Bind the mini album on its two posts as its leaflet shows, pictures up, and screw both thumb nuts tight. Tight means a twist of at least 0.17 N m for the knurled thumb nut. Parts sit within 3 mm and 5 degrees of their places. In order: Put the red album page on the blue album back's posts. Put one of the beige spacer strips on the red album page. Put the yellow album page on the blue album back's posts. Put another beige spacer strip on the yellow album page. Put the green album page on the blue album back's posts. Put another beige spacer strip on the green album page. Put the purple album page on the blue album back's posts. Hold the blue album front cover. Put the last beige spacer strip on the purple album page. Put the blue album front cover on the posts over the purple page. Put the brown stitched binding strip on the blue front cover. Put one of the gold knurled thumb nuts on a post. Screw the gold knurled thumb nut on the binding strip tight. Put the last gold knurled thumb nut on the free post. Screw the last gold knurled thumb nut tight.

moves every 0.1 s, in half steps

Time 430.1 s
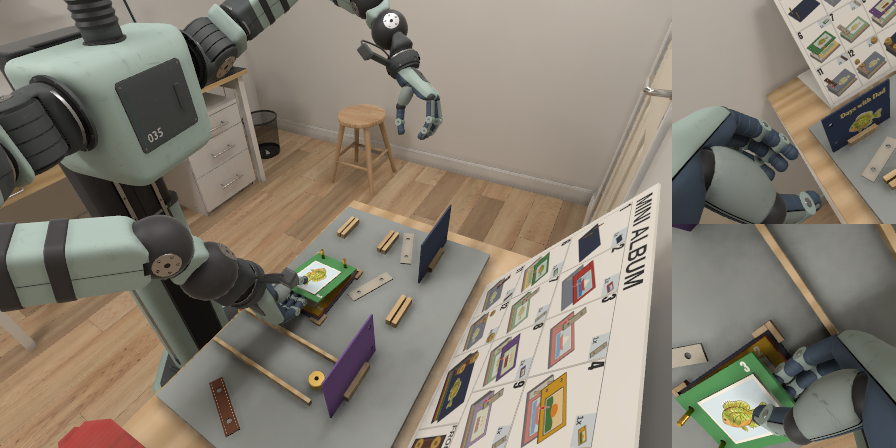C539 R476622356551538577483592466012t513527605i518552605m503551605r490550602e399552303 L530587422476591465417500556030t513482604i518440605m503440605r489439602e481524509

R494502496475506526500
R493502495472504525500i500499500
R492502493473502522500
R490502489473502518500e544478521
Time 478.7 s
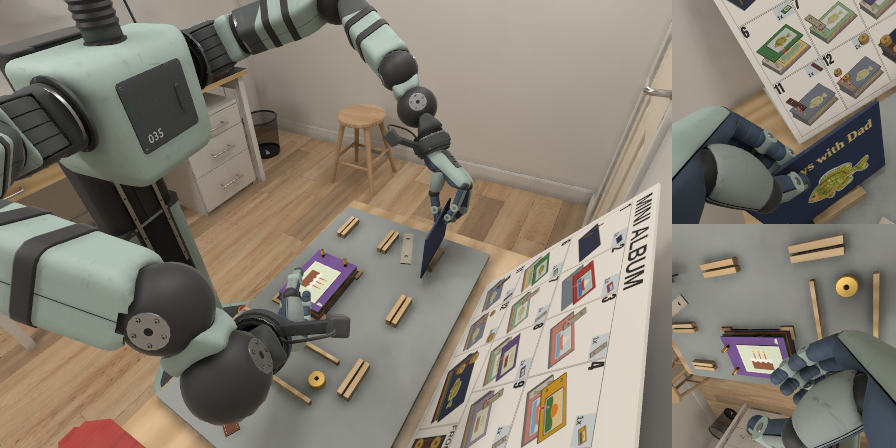C539 R481596334511500599500600500030t513518604i517560605m503561606r489561602e411539309 L538609383476591465417500556000t513466604i517455605m503456604r489457602e496535471

L489456537
L487458555t501484494i500511496r500501499
L482460571
L476456588e477480585
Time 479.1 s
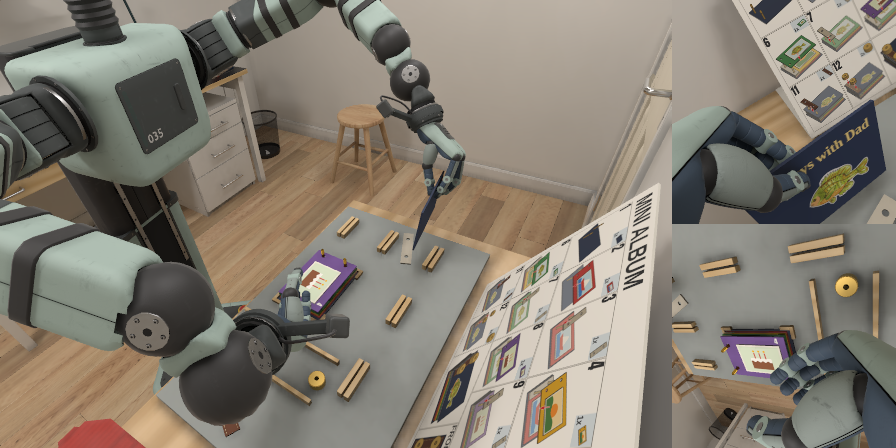C539 R481596334511500599500600500030t513518604i517560605m503561606r489561602e411539309 L536601394477591465417500556000t513465604i518454606m503456604r489457602e493529482

L475454595e469482591
L477454594e465488587
L481460583
L484468568
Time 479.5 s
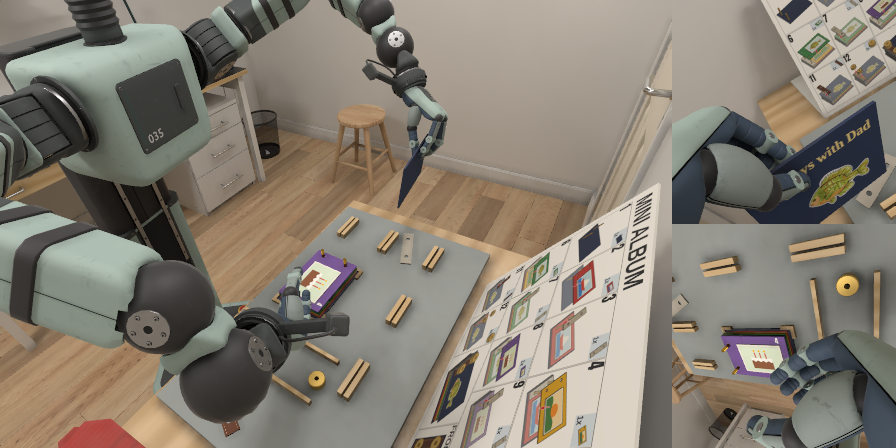C539 R481596334511500599500600500030t513518604i517560605m503561606r489561602e411539309 L531591413477591465417500556000t513465604i518454606m503456604r489457602e486526501

L488476553
L492484538
L494492523
Lt500485494i499512495
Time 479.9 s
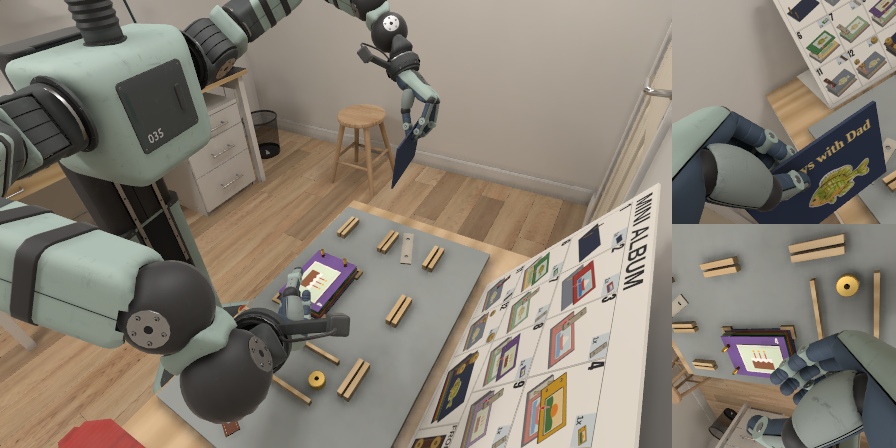C539 R481596334511500599500600500030t513518604i517560605m503561606r489561602e412539309 L530588421476591465417500556000t513465604i518454606m503456604r489457602e482526509

L497498504
hold
hold
R503500505496496497500
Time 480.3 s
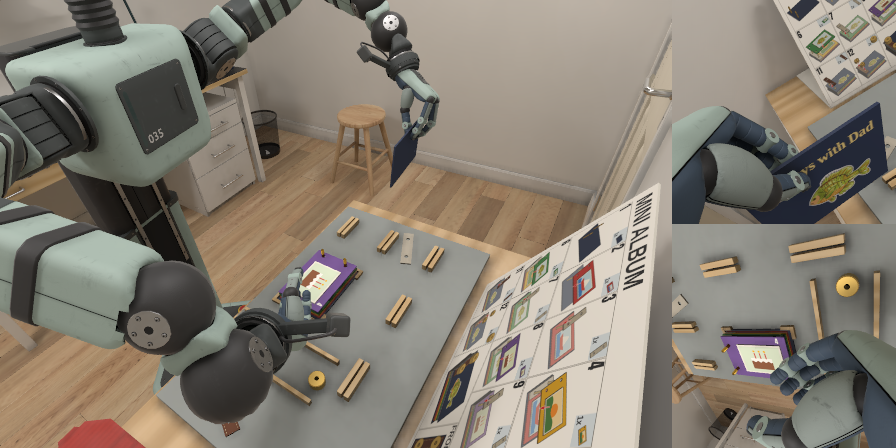C539 R481596334511500599500600500030t513518604i517560605m503561606r489561602e412539309 L530588422476591465417500556000t513466604i520455606m503456604r489457602e482526509

R511502513489490492500
R520506523480484486500
R530510534472478480500
R536512547465472475500
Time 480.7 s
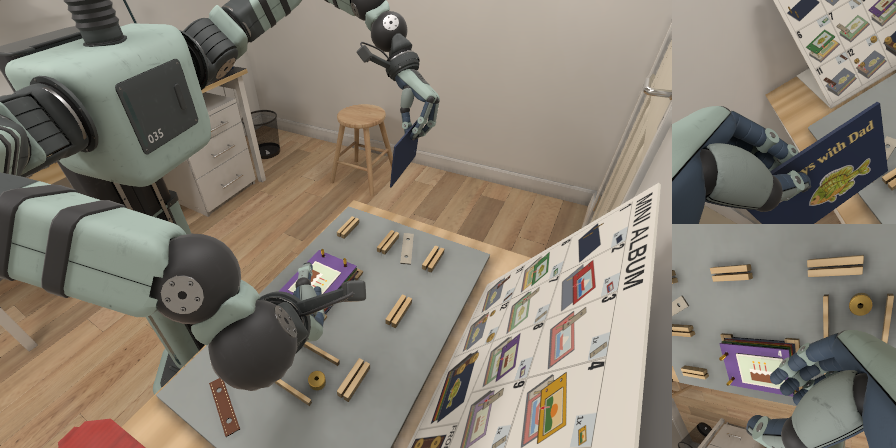C539 R485598338500512599510599488030t513518604i517560605m503561606r489561602e417536312 L530588422476591465417500556000t513466604i520455606m503456604r489457602e482526509

R543514555458466469500
R545514556455464467500
R547514555455462467500
R548516557454462465500
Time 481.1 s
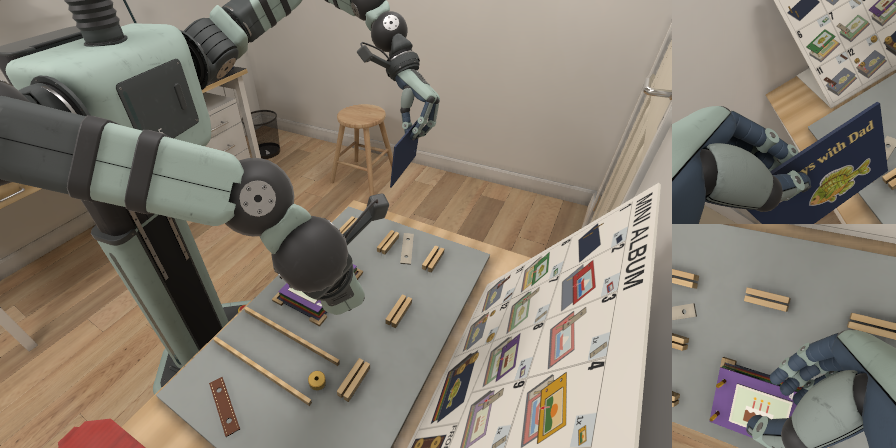C539 R494602349482544588538586465030t513518604i517560605m503561606r489561602e426529322 L530588422476591465417500556000t513466604i520455606m503456604r489457602e482526509

R547520559454462465500e546480558
R545518560455462467500 L497498499t499484493i497512494m501503499r501501500
R545520560455462467500
R546520562456462464500
